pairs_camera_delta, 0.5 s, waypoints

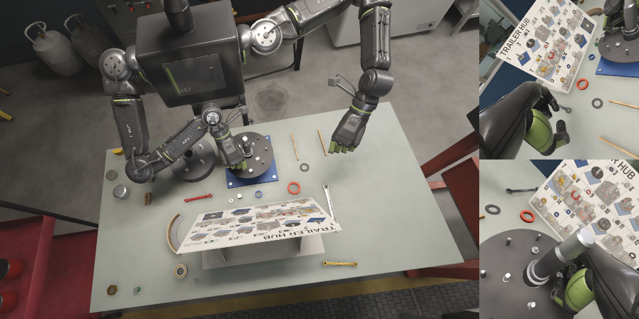R 1 10 912, 16 38 91, 42 81 -41, 1, tips 17 35 106, 18 60 107, 6 44 68, -10 40 60, -21 40 54. L 313 -48 800, 12 40 91, 54 -80 28, 8, tips 18 -30 106, 18 -63 108, 7 -43 74, -10 -40 66, -22 -39 60. Base. Camera 1761, -11 -40 -91

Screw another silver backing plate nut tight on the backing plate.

R: position x=+2 y=+1 z=+1 rotation rx=-6.2 ry=-18.0 rz=-41.2 grip=+5 thumb thumb_x=+0 thumb_y=-3 thumb_z=+0 index index_x=-1 index_y=+3 index_z=+0 middle middle_x=+0 middle_y=+0 middle_z=+1 ring ring_x=+0 ring_y=+0 ring_z=+1 little little_x=+0 little_y=+0 little_z=+1 | L: position x=-1 y=+1 z=+0 grip=-1 thumb thumb_x=+0 thumb_y=+0 thumb_z=+0 index index_x=+0 index_y=+1 index_z=+0 middle middle_x=+0 middle_y=+0 middle_z=+0 ring ring_x=+0 ring_y=+0 ring_z=+0 little little_x=+1 little_y=+0 little_z=-1 | base forward=+0 left=+0 turn_left=+0.0
